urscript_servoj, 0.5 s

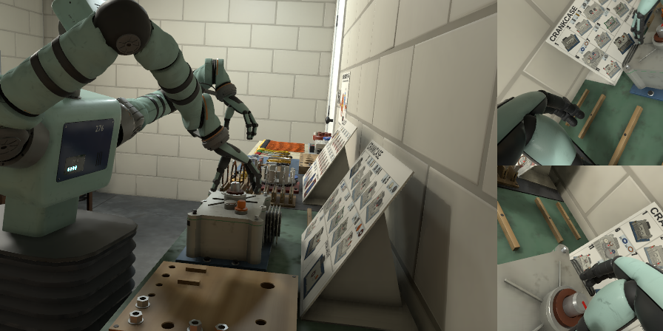R joints 138 29 -108 107 92 -52 102, 443 104 997, 0 0 -100, 87 49 0, 81, tips 13 -11 103, 18 89 104, 4 90 106. L joints -32 93 71 129 125 -89 54, 364 361 1093, 1 0 -100, -98 19 -1, 66, tips 13 0 105, 20 -79 106, 5 -78 105. Torso joints 204. Camera 741 -872 1241, -26 95 -18, 96 28 6
servoj([2.4003, 0.5069, -1.8843, 1.8758, 1.6065, -0.9024, 1.7848]) # right
rq_move(0) # right
set_thumb([0.013, -0.011, 0.103]) # right
set_index([0.018, 0.089, 0.104]) # right
set_middle([0.004, 0.090, 0.106]) # right
servoj([-0.5560, 1.6276, 1.2350, 2.2568, 2.1749, -1.5620, 0.9341]) # left
rq_move(46) # left
set_thumb([0.013, 0.000, 0.105]) # left
set_index([0.020, -0.079, 0.106]) # left
set_middle([0.005, -0.078, 0.105]) # left
set_torso([0.204])

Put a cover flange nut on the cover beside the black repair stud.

servoj([2.3760, 0.7348, -1.8785, 2.0325, 1.5872, -0.8505, 1.6007]) # right
rq_move(89) # right
set_thumb([0.013, 0.003, 0.105]) # right
set_index([0.018, 0.065, 0.106]) # right
set_middle([0.004, 0.068, 0.105]) # right
servoj([-0.5562, 1.6315, 1.2343, 2.2572, 2.1735, -1.5603, 0.9371]) # left
rq_move(45) # left
set_middle([0.006, -0.079, 0.105]) # left
